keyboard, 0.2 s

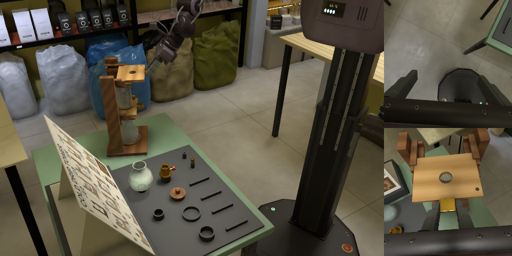R -160 550 1204, -63 78 -5, -8 0 100, 27. L 494 611 746, -22 94 -26, -77 -1 64, 110. Base. Camera 866, 0 56 83, 100 0 0

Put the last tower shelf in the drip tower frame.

R> a5 x27
